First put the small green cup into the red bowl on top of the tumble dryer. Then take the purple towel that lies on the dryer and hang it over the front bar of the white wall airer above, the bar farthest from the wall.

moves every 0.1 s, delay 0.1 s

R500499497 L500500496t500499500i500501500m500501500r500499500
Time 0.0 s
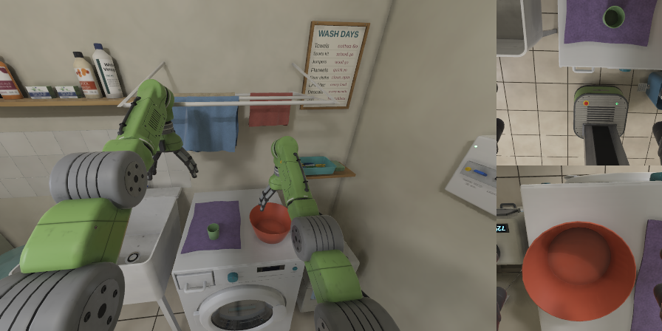C527 R536614394500600500401500489126t518426647i518574647m482574647r482426647e544579322 L438571383500600500599500511126t518574647i518426647m482426647r482574647e446533310

R495499497501499500500t500506500i500494500m500494500r500506500 L500504495501498500500t500494500i500506500m500506500r500494500
R486499497503498501500t500512500i500489500m500489500r500511500 L499509494501494499500t500488500i500512500m500512500r500488500
R478500497505496502500t500511500i500489500m500489500r500511500 L498516492501491499500t500489500i500512500m500512500r500488500
R471500498507495502500t500509499i500490499m500490499r500511499 L495519491502488498500t500491500i500509500m500509500r500491500
R464500498508494502500t500506500i500489500m500489500r500511500 L493523491503485498500t500499501i500505501m500505501r500495501
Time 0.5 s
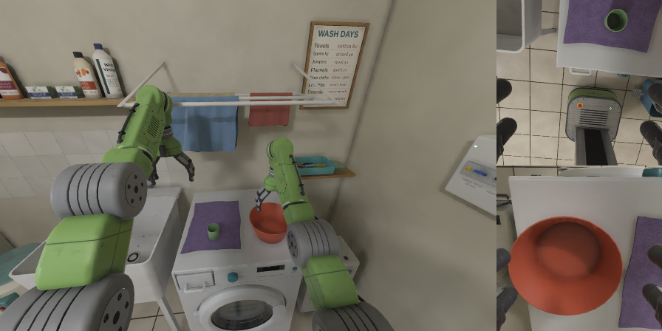C527 R529615394498600505401499484108t518438647i518562647m482562647r482438647e541582321 L437576382501600502598498521107t518562647i518439647m482439647r482561647e445537308

R460500497508493503500t500505500i500489500m500489500r500511500 L490523491503483498500t500490502i500519502m500519502r500481502
R458500497509493503500t500506500i500495500m500495500r500505500 L488523491502482497500t500502500i500501500m500501500r500499500
R457500497509493503500t500507500i500496500m500496500r500504500 L485522491502483497500t500500499
R457500497509493503500t500501500 L483520492503483498500t500496499i500505499m500505499r500495499
R458501498510493504500t500504501i500485500m500485500r500514500 L481518493503483498500t500499499i500496499m500496499r500504499
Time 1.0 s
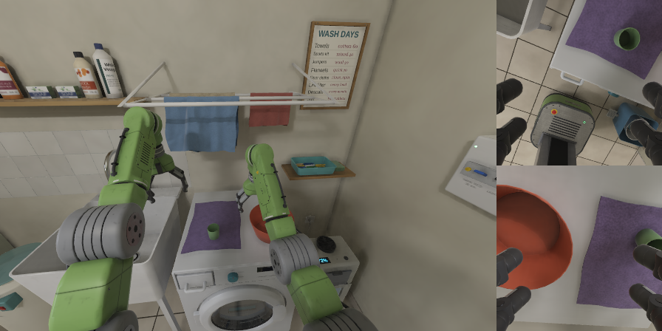C527 R506615394492598520404498472087t518448647i518551647m482551647r482449647e532593318 L430588378504600508586492551098t518559647i518444648m482444648r482556648e442557304

R458501498510492504500t500499500i500498500m500498500r500502500 L479517494502482498500
R458502499510492503500t500502500i500498500m500498500r500502500 L478515495502482498500
R458504500510493503500t500502500i500506500m500506500r500495500e490508496 L478515495503483498500e488520497
R459506501509493504500t500503500e492505495 L478515494503483497500e488519495
R460508502509493504500e494503495 L478514494503483498500e488518496
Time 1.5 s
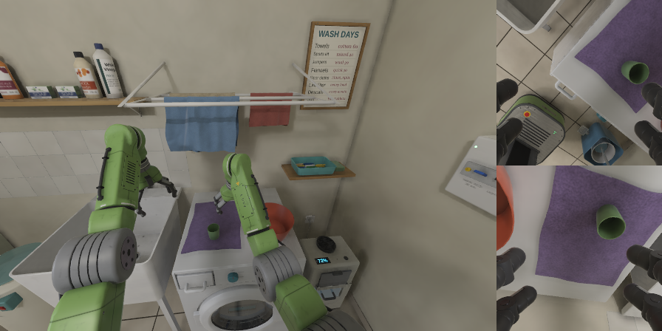C527 R483617395482592535409498458082t518450647i518547647m482547647r482453647e522600314 L419598376505599515564485575099t518558647i518442647m482442647r482558647e436571301

R464513504509494503500 L478513495503483498500
R470516506508495502500e494506496 L481512495503484498500e490516497
R479519508 L483512496502486498500e492511496
R487518508e497501502 L487509497502489499500e494508497
R495511505501500501500 L494504498501494500500
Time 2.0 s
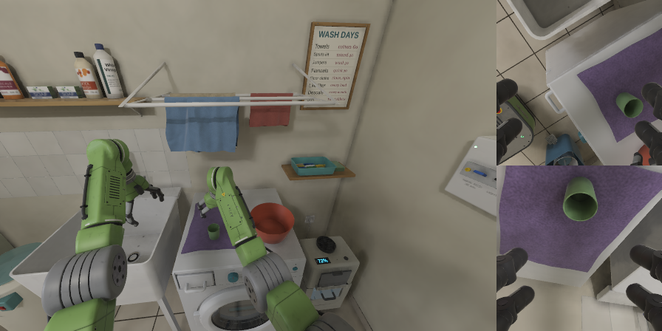C527 R466624399476587543413500451082t518451647i518549647m482549647r482452647e516602310 L407604375504598521539479590100t518558647i518442647m482442647r482558647e431579298

hold
R503499498 L502499497
hold
hold
hold
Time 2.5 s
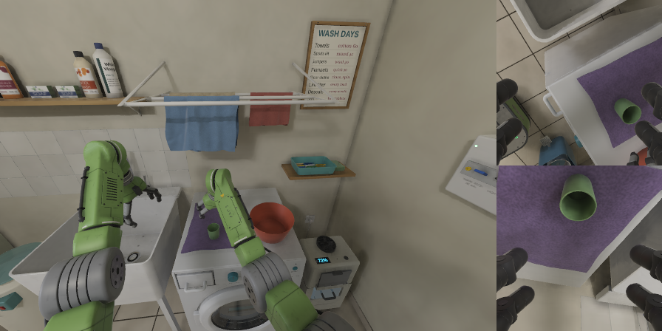C527 R464626400475586544413500451082t518451647i518549647m482549647r482452647e515602310 L406605375503598522536479591100t518558647i518442647m482442647r482558647e430580297

R502499499 L501498499
L502498498
hold
R502498498
hold
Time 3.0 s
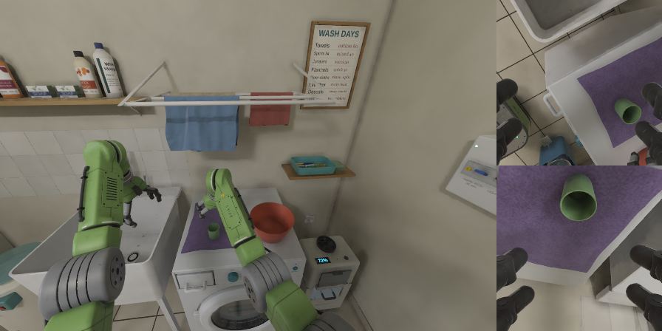C527 R465626400475586544413500451082t518451647i518549647m482549647r482452647e516602310 L406605374503598522536479591100t518558647i518442647m482442647r482558647e430580297

hold
R501502499 L501501499
R501508499 L501507499
R502516498 L502515498
R502510498 L502510498
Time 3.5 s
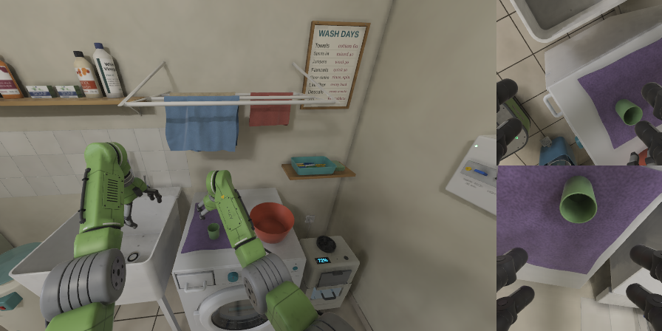C527 R465628400475587544413500451082t518451647i518549647m482549647r482452647e516603310 L406607375503598522536479591100t518558647i518442647m482442647r482558647e430581297

hold
hold
hold
hold
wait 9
R501501499 L501500498
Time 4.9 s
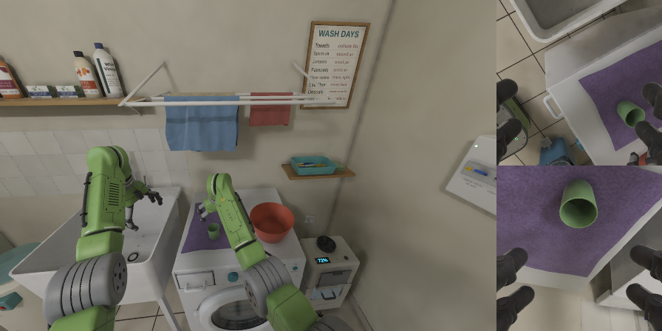C527 R465630400475586544413500451082t518451647i518549647m482549647r482452647e516605309 L406609374503598522536479591100t518558647i518442647m482442647r482558647e430584297

R501506499e500506501 L501506498e500507502
R502514498e500514501 L502514499e500516502
R502522498e500520501 L502522499e500522502
R501526499e500522500 L501525499e500525501
R501525499e500522501 L501525499e500525502
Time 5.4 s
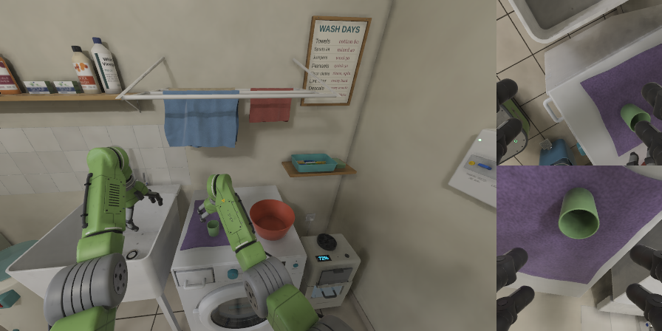C527 R465631400475587544413500451082t518451647i518549647m482549647r482452647e516604309 L406610374503598522536479591100t518558647i518442647m482442647r482558647e430583297

R501521499e500520501 L501521499e499522502
R501517499e500518502 L501518498e500519502
R502518498e500519502 L502518498e500520502
R502514499e499517502 L502515498e499517502
R501508499e499510502 Le499510502
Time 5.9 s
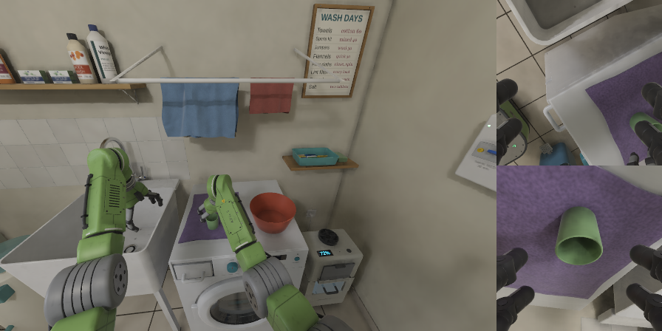C527 R465631400475587544413500451082t518451647i518549647m482549647r482452647e516604309 L407610374503598522536479591100t518558647i518442647m482442647r482558647e430584297

L501501499
hold
hold
hold
R499510503t500502500r500501500
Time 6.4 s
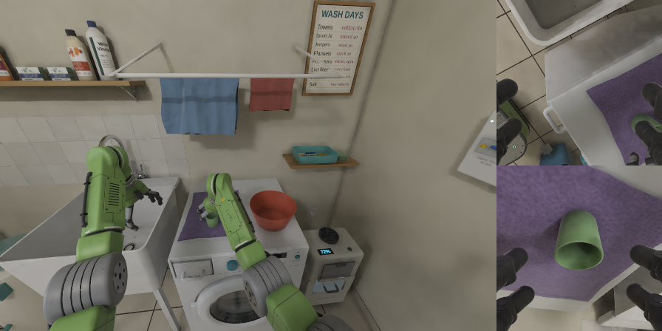C527 R465630400475586544413500451082t518451647i518549647m482549647r482452647e516605310 L406609375503598522536479591100t518558647i518442647m482442647r482558647e430584297

R497521508t500506500i500496500m500496500r500504500
R495528512 L501499499
R494528513t500503500i500496500m500496500r500504500
R494525512i500496500m500496500r500504500
R495520509t500502500i500496500m500496500r500505500
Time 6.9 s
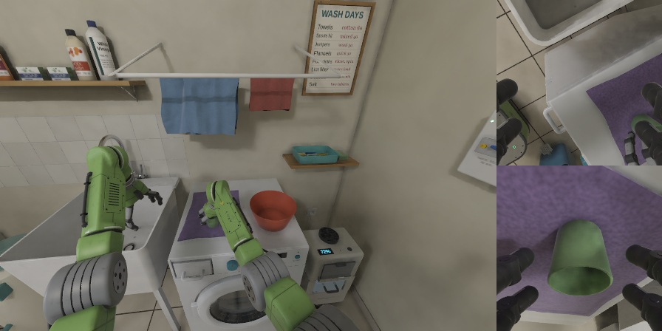C527 R462643405476587543413500451073t518456647i518545647m482545647r482456647e515603311 L406609374503598522536479591100t518558647i518442647m482442647r482558647e430584297

R498511505t500503500i500495500m500495500r500505500
Rt500504500i500495500m500495500r500505500
Rt500504500i500495500m500495500r500505500
Rt500505500i500495500m500495500r500505500
Rt500505500i500495500m500495500r500505500
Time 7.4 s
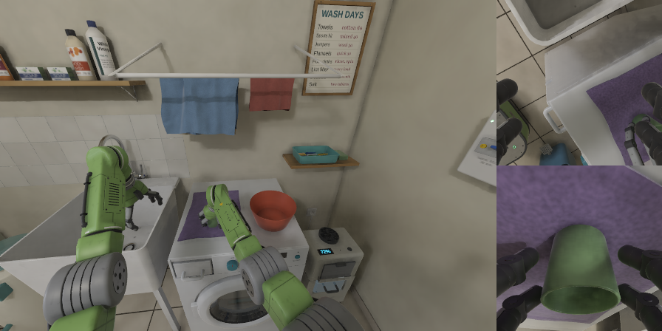C527 R461647408475587544413500451062t518461647i518539647m482539647r482463647e514600313 L406609374503598522536479591100t518558647i518442647m482442647r482558647e430584297

Rt500505500i500495500m500495500r500505500
Rt500505500i500495500m500495500r500505500
Rt500506500i500495500m500495500r500506500
Rt500506500i500494500m500494500r500506500
Rt500506500i500494500m500494500r500506500
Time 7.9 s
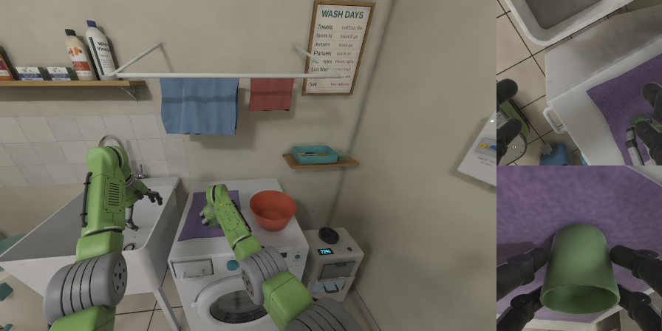C527 R461647408475586544413500451046t518469647i518532647m482532647r482470647e514600313 L406609374503598522536479591100t518558647i518442647m482442647r482558647e430584297

Rt500502499i500499499m500498499r500502499
Rt500506498i500493498m500492498r500508498
Rt500510497i500486496m500485496r500514496
R501499497t500513497i500481495m500481495r500518495
Rt500512497
hold
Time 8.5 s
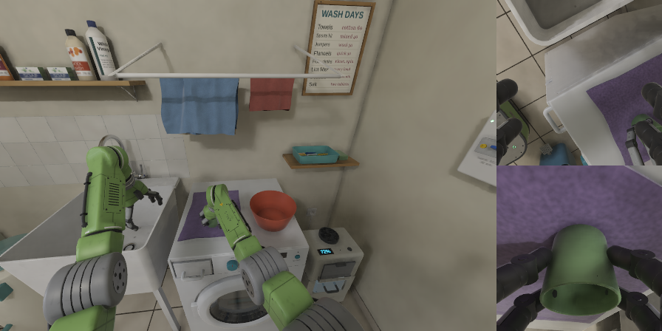C527 R461647407475586544413500451041t519472646i518529646m482529646r482473646e514600313 L406609374503598522536479591100t518558647i518442647m482442647r482558647e430584297

Rm500484496
hold
R502492498
R502481498
R502469499
R502460499
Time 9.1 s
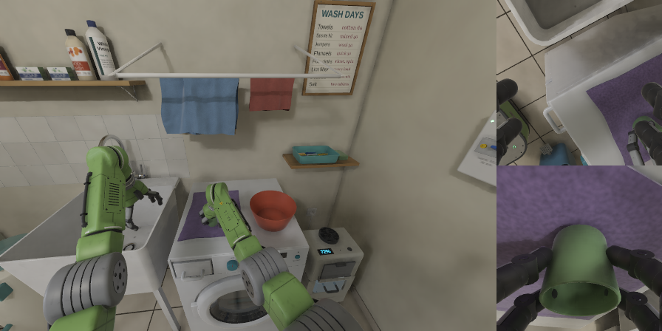C527 R461644407475586544413500451040t519472646i518529646m482529646r482473646e514600313 L406609374503598522536479591100t518558647i518442647m482442647r482558647e430584297

R504454499500501500500
R508451500500502500500
R518453503500502500500
R531461507499503500500
R542473510499503500500
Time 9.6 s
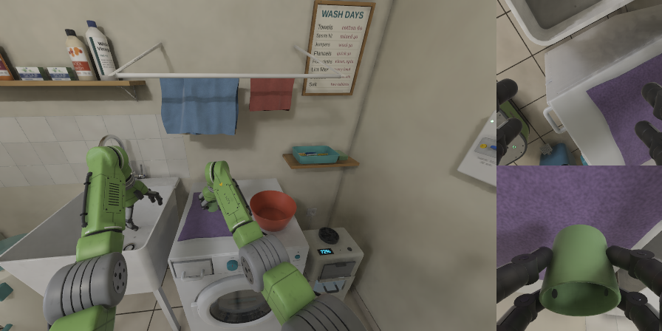C527 R464620408476586545412500452040t519472646i518529646m482529646r482473646e515591315 L406609374503598522536479591100t518558647i518442647m482442647r482558647e430584297

R549486512500503500500
R552495513500503500500
R551497513500503500500
R551498512500503499500
R551499512500503499500
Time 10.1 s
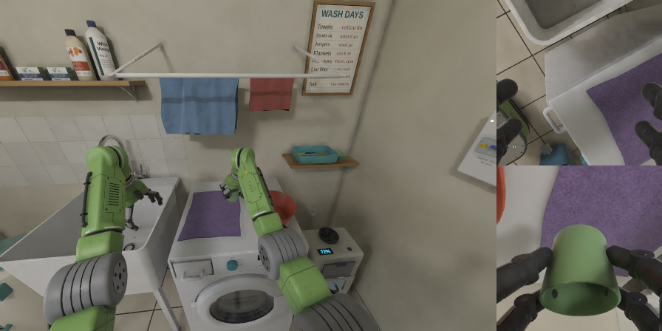C527 R489613415478586545409500457040t519472646i518529646m482529646r482473646e526590320 L406609374503598522536479591100t518558647i518442647m482442647r482558647e430584297

R551500512500503500500
R551500512500503500500
R551500512500503500500
R549500512
R542503510500501500500
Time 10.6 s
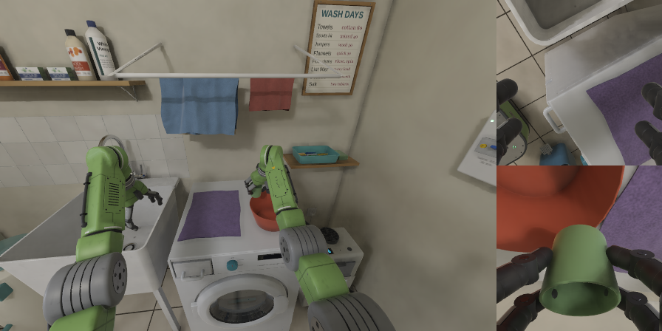C527 R516613423481587546407500462040t519472646i518529646m482529646r482473646e540590324 L406609374503598522536479591100t518558647i518442647m482442647r482558647e430584297

R532510507
R520510503
R509504500
hold
R500499498
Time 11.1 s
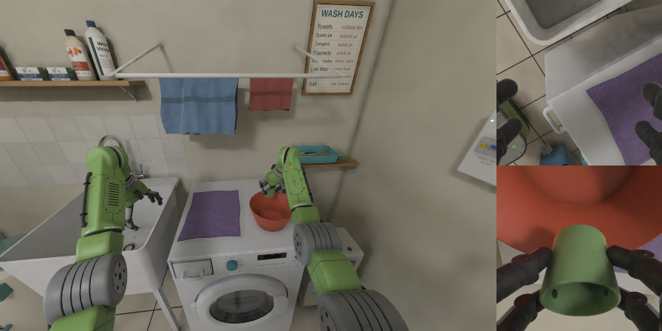C527 R530617427481587546407500463040t519472646i518529646m482529646r482473646e547589325 L406609374503598522536479591100t518558647i518442647m482442647r482558647e429584297

hold
hold
R500514498
R500529498
R501541498
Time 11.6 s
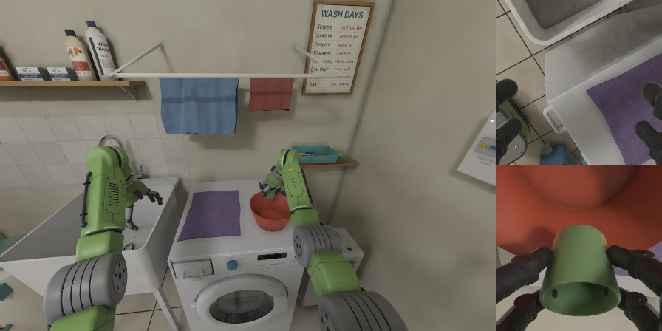C527 R530621427482587546407500463040t519472646i518529646m482529646r482473646e547590325 L406609374503598522536479591100t518558647i518442647m482442647r482558647e430584297

R501544499
R501544498
R500537498
R501529498
R500519498
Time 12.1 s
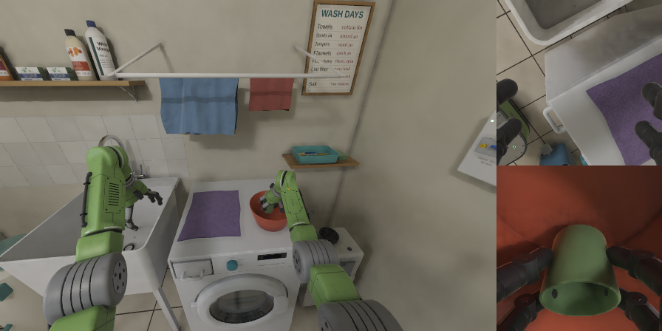C527 R530644427482587546407500463040t519472646i518529646m482529646r482473646e547601322 L406609374503598522536479591100t518558647i518442647m482442647r482558647e430584297

R501510498
hold
hold
hold
Rt499509498i501487497m501488497r501513497
Rt500503499i500496499m500496499r500505499
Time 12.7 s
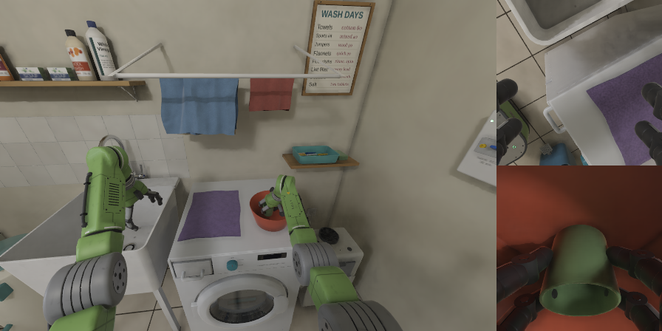C527 R531647427482587546407500463040t519472646i518529646m482529646r482473646e548603321 L406609374503598522536479591100t518558647i518442647m482442647r482558647e430584297

Rt500499500i500501500m500501500r500499500
Rt500499500i500501500m500501500
Rt500498500i500501500m500501500r500498500
R500500498t500497500i500502500m500502500r500498500
Rt500494500i500505500m500505500r500494500
Ri500506500m500505500r500494500
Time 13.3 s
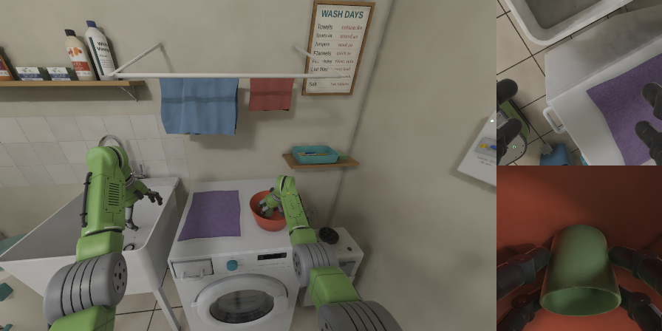C527 R530648427482587546407500463047t519469646i518532646m482532646r482470647e547603321 L406609374503598522536479591100t518558647i518442647m482442647r482558647e430584297

Ri500503500m500502500r500496500
Rt500499500
hold
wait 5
R500484498t500494500i500505500m500506500r500494500 L505502502500498500500
R500470499t500489500i500511500m500511500r500488500 L509504506501496500500
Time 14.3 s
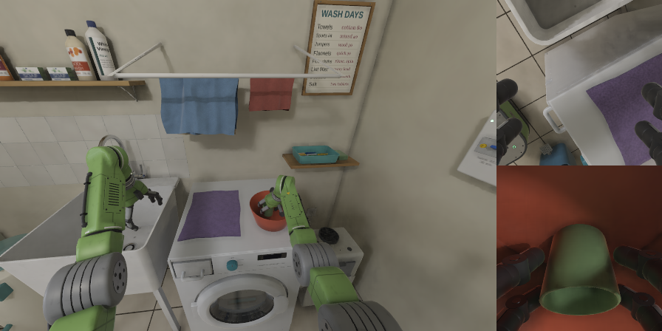C527 R530647427482587546407500463055t519465646i518536646m482535647r482465647e547603321 L406609375503598522536479591100t518558647i518442647m482442647r482558647e430584297

R500461499500497498500t500484500i500516500m500516500r500484500 L512505508501496499500
R500460498500494496500t500483500i500518500m500518500r500482500 L512505509501496499500
R497461497500489494500t500487500i500513500r500487500 L513506510502495499500
R493467495499485492500m500508500 L514507511502494500500
R487472493499484491500i500503500 L515508511501494499500
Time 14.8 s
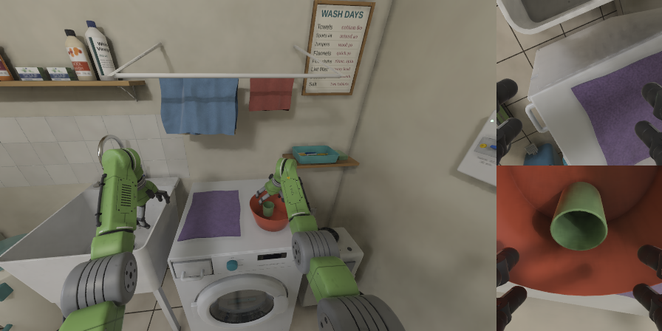C527 R529627427482588545412506452097t519443647i518556647m482556647r482444647e547594324 L413613380502597524528477593100t518558647i518442647m482442647r482558647e432587300

R481476490500484491500 L515507512501494499500
R475484487500484492500 L515508512502494499500
R471491486499484492500 L516508513502493499500
R470496485499484491500 L517509513502493499500
R471498485500484491500 L516509513502494500500
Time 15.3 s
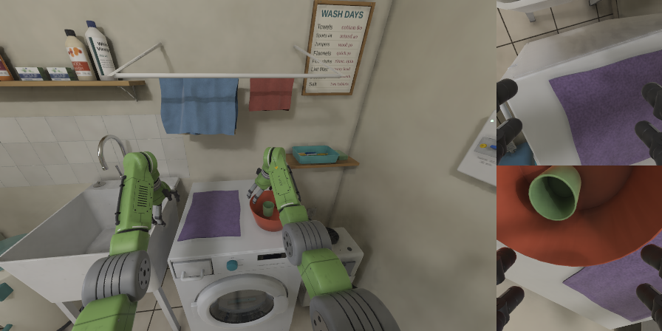C527 R517618421484591539433519428100t519441647i518558647m482558647r482442647e540587325 L421618388501597525515475596100t518558647i518442647m482442647r482558647e437591304

R471500485500484491500 L516511512502494500500
R470499485500484491500 L516511512502493499500
R470500485500484492500 L515511511502493499500
R470502485499484492500 L514512511502494499500
R471504485499485491500 L513513509502494499500
